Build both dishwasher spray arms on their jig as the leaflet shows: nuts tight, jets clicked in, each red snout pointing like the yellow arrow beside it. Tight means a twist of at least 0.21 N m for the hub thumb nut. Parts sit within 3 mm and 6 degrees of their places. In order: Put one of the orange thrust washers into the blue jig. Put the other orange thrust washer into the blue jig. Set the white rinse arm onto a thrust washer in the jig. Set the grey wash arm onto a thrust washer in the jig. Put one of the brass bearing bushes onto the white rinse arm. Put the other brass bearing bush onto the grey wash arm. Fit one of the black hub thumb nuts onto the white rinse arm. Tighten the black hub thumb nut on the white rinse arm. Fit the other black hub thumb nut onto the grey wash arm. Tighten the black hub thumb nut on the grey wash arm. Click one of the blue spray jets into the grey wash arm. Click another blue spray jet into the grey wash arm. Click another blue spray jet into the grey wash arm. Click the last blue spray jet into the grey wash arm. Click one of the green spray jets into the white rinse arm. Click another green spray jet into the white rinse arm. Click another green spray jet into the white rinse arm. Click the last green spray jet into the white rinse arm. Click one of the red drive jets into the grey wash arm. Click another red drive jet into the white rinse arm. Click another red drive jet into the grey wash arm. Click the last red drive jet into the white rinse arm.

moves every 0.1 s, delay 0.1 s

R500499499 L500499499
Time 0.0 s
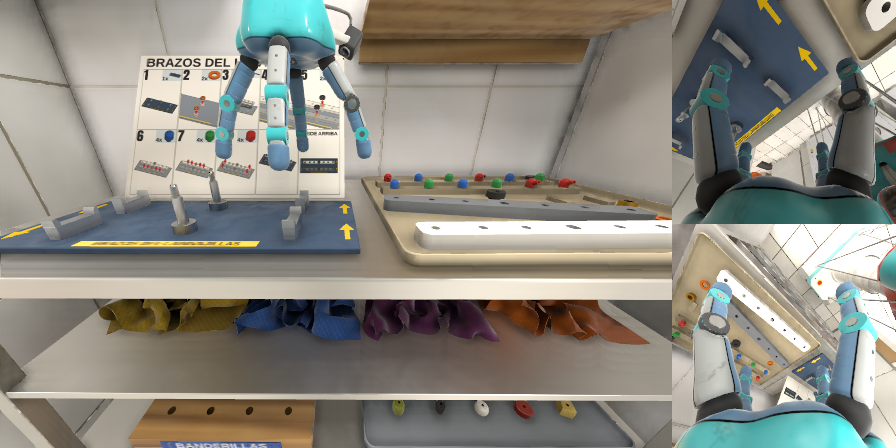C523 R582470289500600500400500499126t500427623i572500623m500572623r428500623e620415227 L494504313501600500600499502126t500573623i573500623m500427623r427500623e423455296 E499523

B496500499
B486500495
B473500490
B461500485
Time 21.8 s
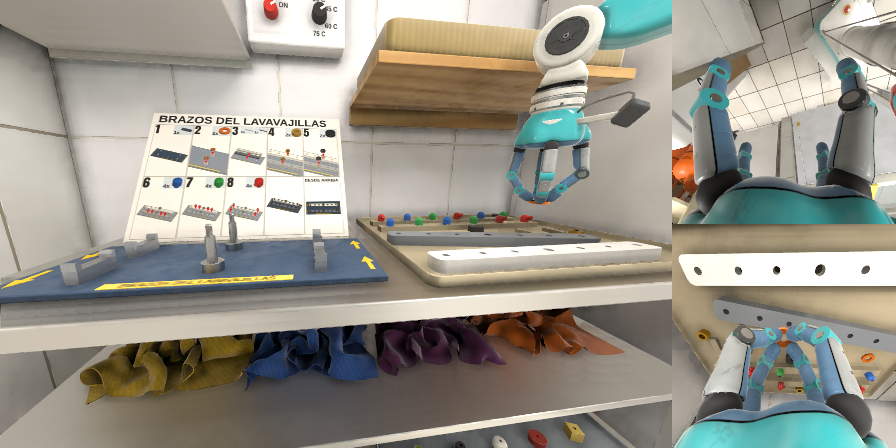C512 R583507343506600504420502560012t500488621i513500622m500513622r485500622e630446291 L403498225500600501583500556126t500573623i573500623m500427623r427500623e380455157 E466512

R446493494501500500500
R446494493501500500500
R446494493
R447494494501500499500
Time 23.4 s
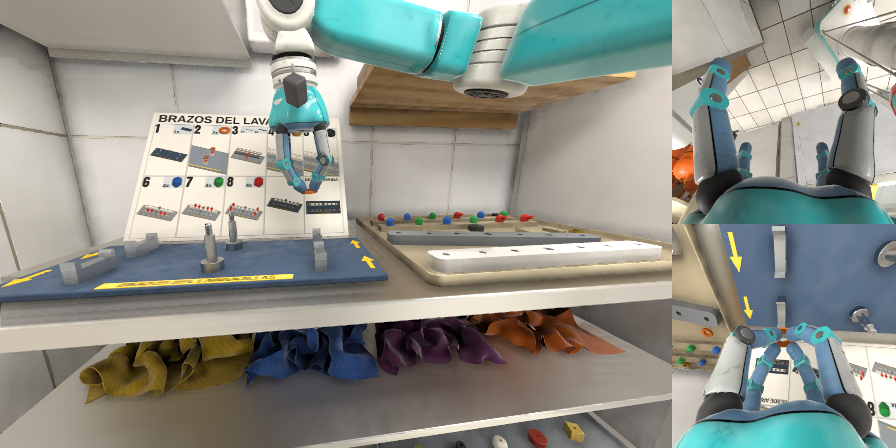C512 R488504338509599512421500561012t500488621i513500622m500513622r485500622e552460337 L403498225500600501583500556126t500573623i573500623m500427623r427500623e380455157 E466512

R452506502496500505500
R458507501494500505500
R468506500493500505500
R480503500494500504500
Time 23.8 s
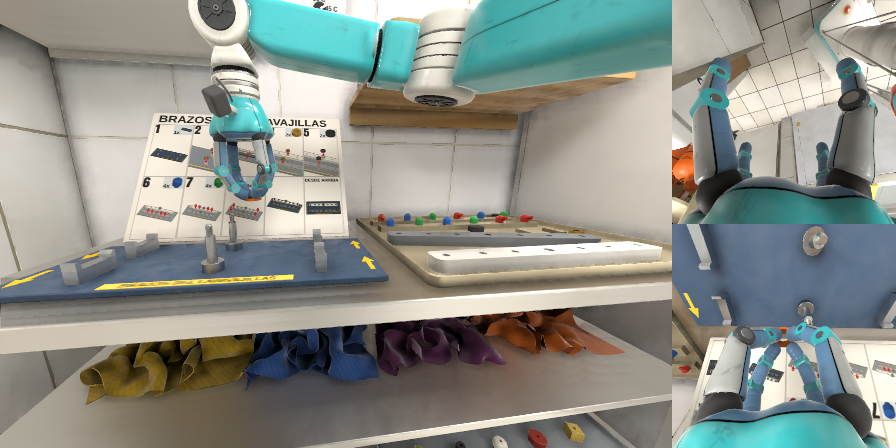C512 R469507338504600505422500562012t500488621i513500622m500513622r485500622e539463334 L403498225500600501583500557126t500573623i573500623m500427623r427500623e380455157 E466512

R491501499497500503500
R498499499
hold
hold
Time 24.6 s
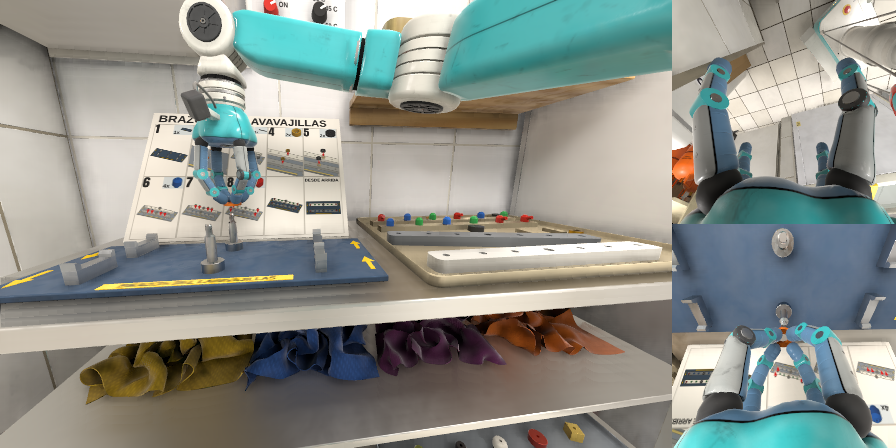C512 R463508338500600500422500562012t500488621i513500622m500513622r485500622e535465333 L403498225500600501583500557126t500573623i573500623m500427623r427500623e380455157 E466512

hold
hold
R500502497
R500506495
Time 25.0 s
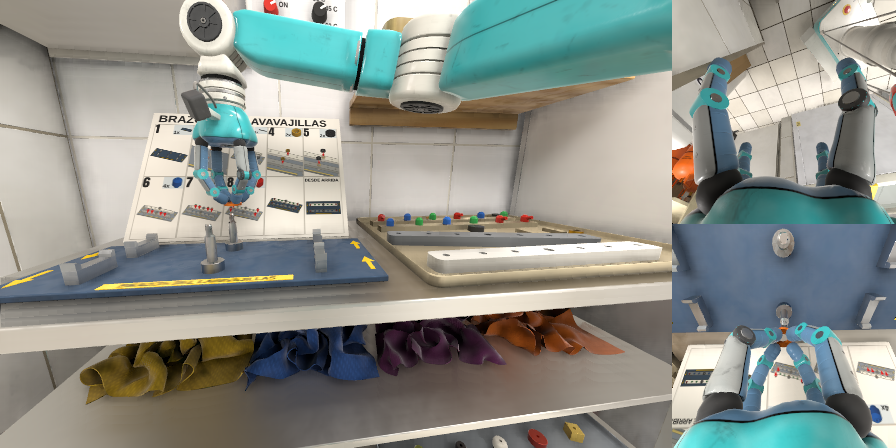C512 R464508338500600500422500562012t500488621i513500622m500513622r485500622e535465333 L403498225500600501582500557126t500573623i573500623m500427623r427500623e380455157 E466512

R500508495
R500509497
R500511499
R501514500
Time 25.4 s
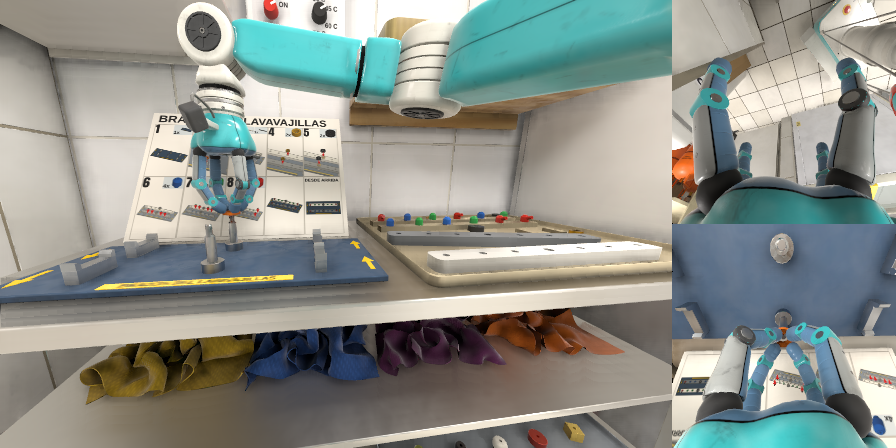C512 R463512337500600500422500562012t500488621i513500622m500513622r485500622e535467334 L403498225500600501583500557126t500573623i573500623m500427623r427500623e380455157 E466512

R501516500
R500516499
R500514499
R501510500m500495497
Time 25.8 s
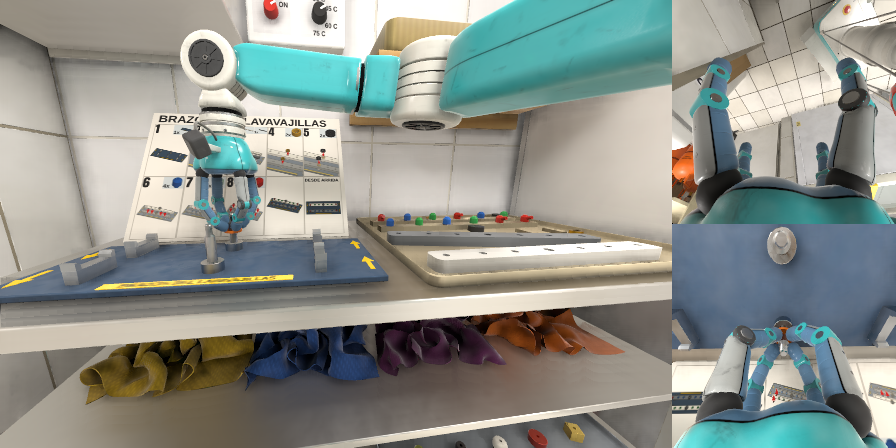C512 R463520337500600500422500562012t500488621i513500622m500513622r485500622e536472334 L403498225500600501583500557126t500573623i573500623m500427623r427500623e380455157 E466512

R501504500t500498499i498500498m500499498r502500498
Rt500491501i507500500m500507500r495500500
Rt500487502i513500502m500512502r489500502
R500498499t500489502i513500502r489500502
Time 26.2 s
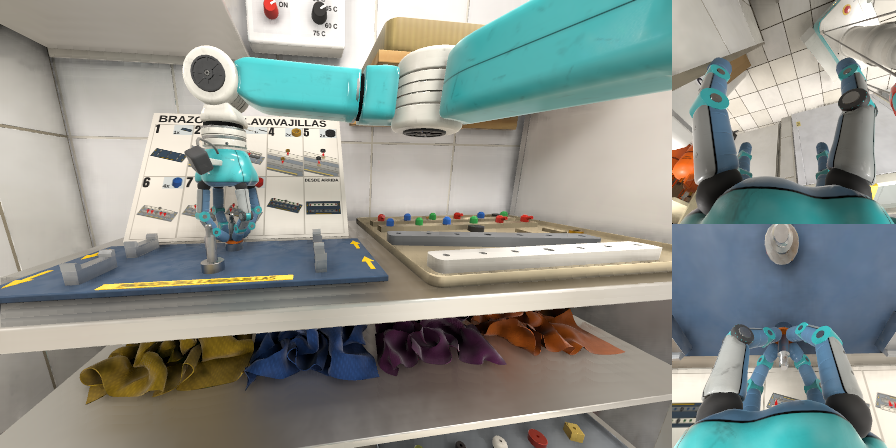C512 R463523337500600500422500562016t500485621i513500621m500514621r485500621e536473334 L403498225500600501583500557126t500573623i573500623m500427623r427500623e380455157 E466512

Rm500508502
hold
Rt500499500
hold
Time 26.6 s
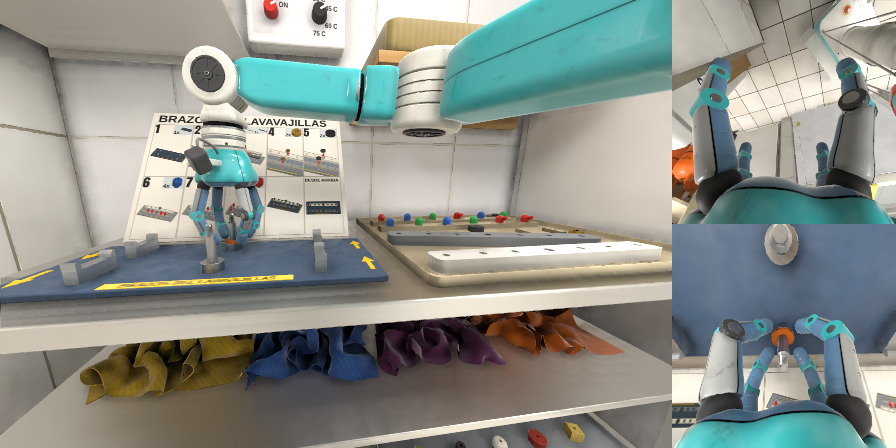C512 R463523337500600500422500562038t500475623i526500623m500525623r474500623e536473334 L403498225500600501583500557126t500573623i573500623m500427623r427500623e380455157 E466512

hold
R501490499e500493500
R501482499e500487499 Le501498500
R501476499
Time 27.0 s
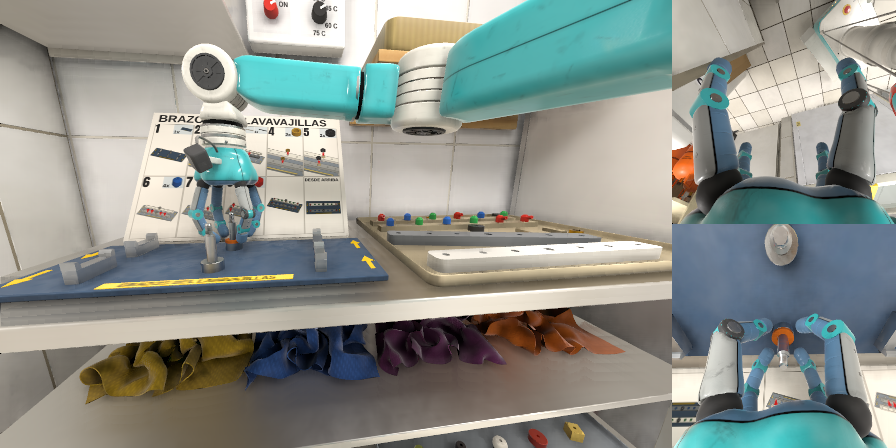C512 R463519337500600500422500562039t500474623i526500623m500526623r474500623e536469334 L403497225500600501583500556126t500573623i573500623m500427623r427500623e380454157 E466512

R500474499501500499500 L501498499500500500500
R501480499502500495500
R502483499503500492500t500497500i503500500m500503500r497500500
R511484498505499491500
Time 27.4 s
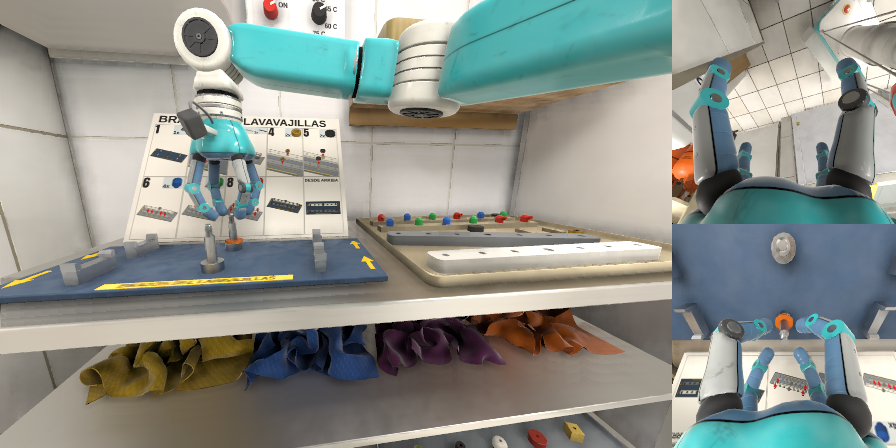C512 R464511337505600502422502562039t500474623i526500623m500526623r474500623e533465332 L403498225500600501583500557126t500573623i573500623m500427623r427500623e380454156 E466512

R520484497507498493500t500497500e509482500
R532488497509498501500e532478508
R542494497510497508500
R549500500509497513500
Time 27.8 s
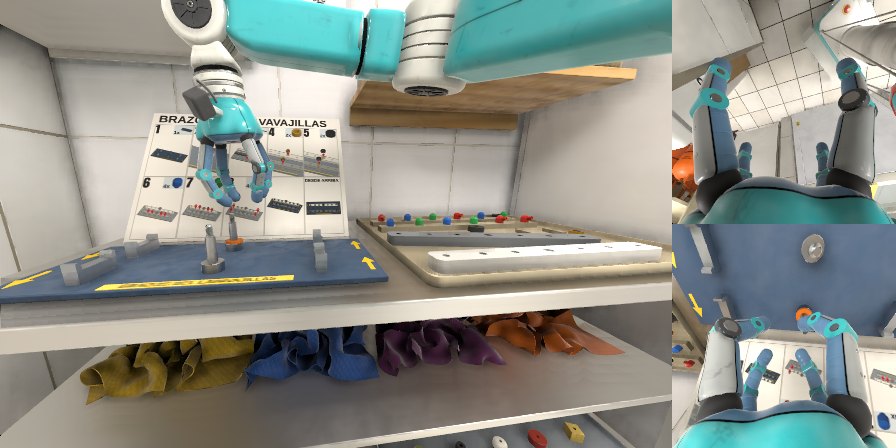C512 R474506336508599514420498560045t500471623i529500623m500529623r471500623e546457335 L403498225500600501583500557126t500573623i573500623m500427623r427500623e381455157 E466512

R549503505507496515500
R550505510505496514500
R551506515504496512500
R550506520505496508500
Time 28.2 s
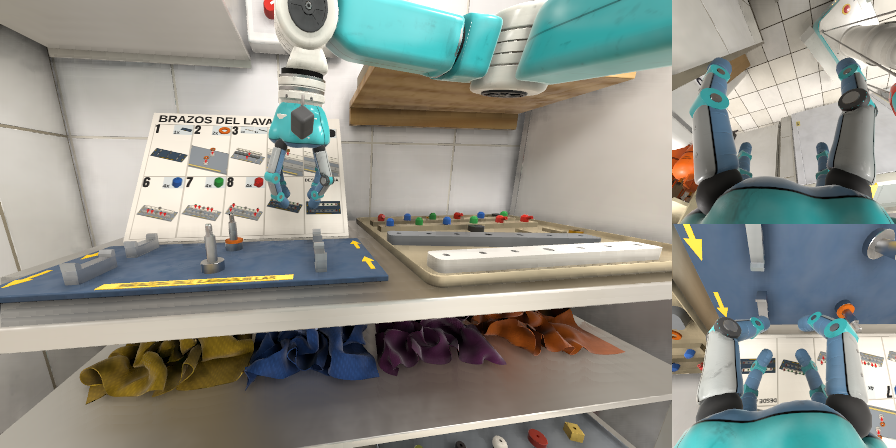C512 R495509340486596524420475554045t500471623i529500623m500529623r471500623e579460337 L403498225500600501583500557126t500573623i573500623m500427623r427500623e380454156 E466512

R548507523506497503500
R546509525508498500500
R544510527509498499500 L500498500
R543510530510498497500
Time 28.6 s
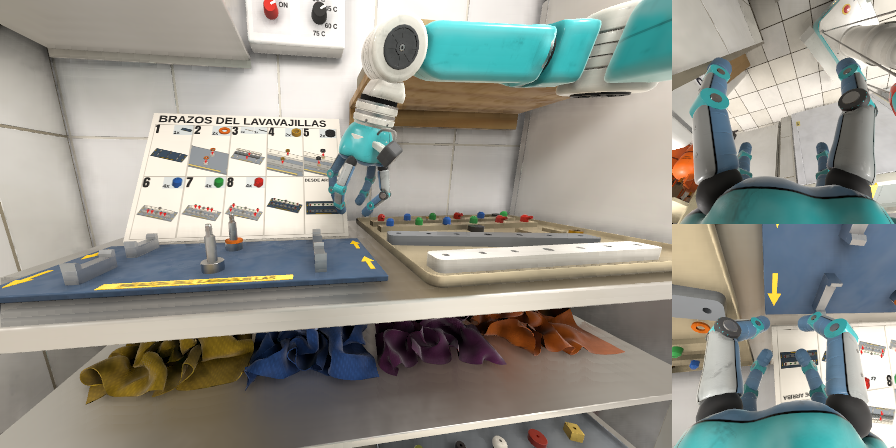C512 R516513351480592533419466547045t500471623i529500623m500529623r471500623e601461329 L403498225500600501582500557126t500573623i573500623m500427623r427500623e380455157 E466512

R541510533510498496500
R536510531506498495500
R532510527501499494500
R525508519496499495500
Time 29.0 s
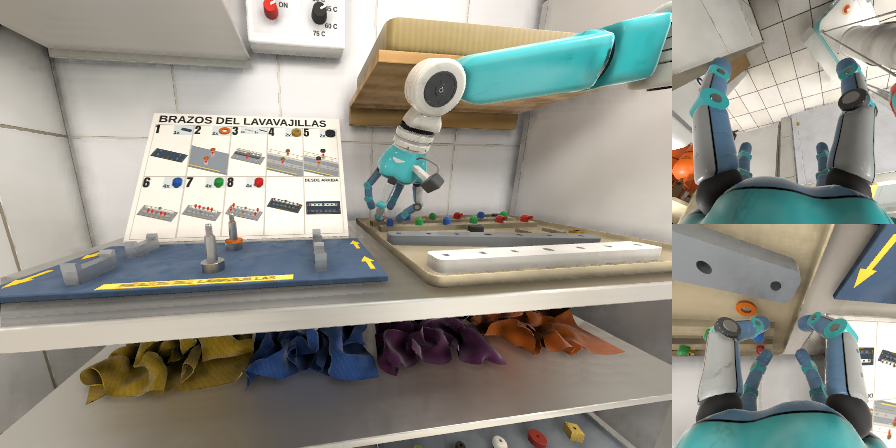C512 R533518364485589542415466541045t500471623i529500623m500529623r471500623e611461322 L403498225500600501582500557126t500573623i573500623m500427623r427500623e380455157 E466512

R517505511494499496500
R508501504496500497500
R502499500
hold
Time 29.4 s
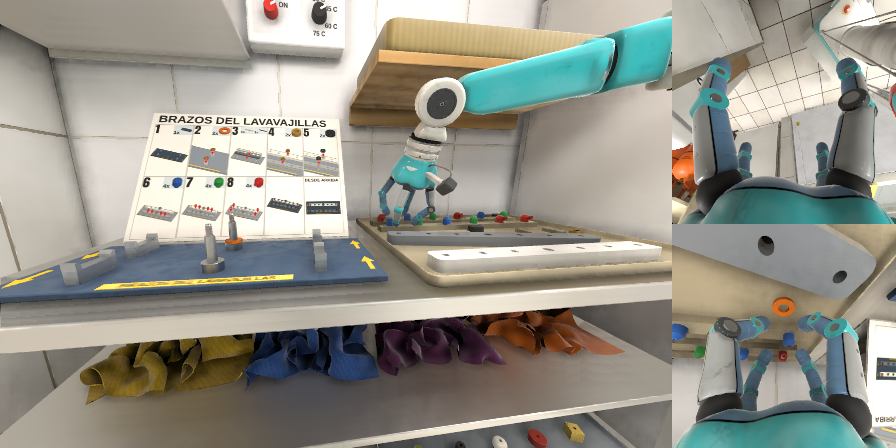C512 R539520369489593536413473542045t500471623i529500623m500529623r471500623e612461322 L403498225500600501583500557126t500573623i573500623m500427623r427500623e380455157 E466512

hold
Rt500505500i495500500m500494500r505500500
R500498500
Rt500505500i495500500m500494500r505500500
Rt500505500i495500500m500494500r505500500
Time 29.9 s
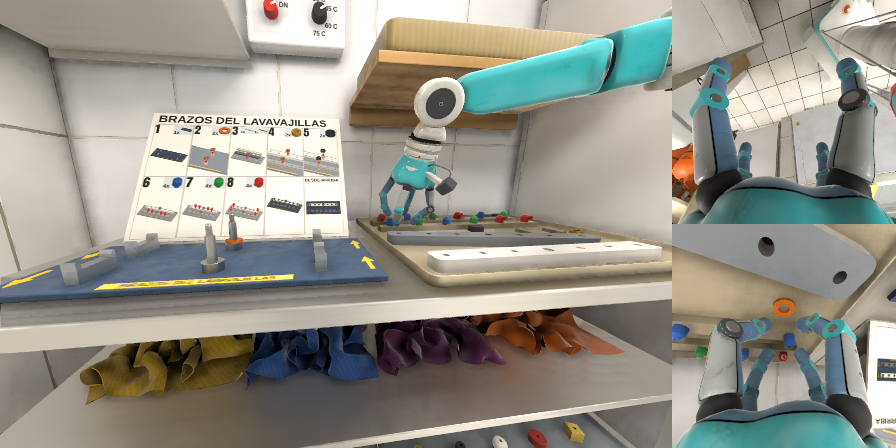C512 R539520369489593536413474542038t500474623i526500623m500525623r474500623e612461322 L403498225500600501583500557126t500573623i573500623m500427623r427500623e380455157 E466512

Rt500505500i495500500m500494500r505500500
Rt500505500i495500500m500494500r505500500
Rt500505500i495500500m500494500r505500500
Rt500505500i495500500m500494500r505500500
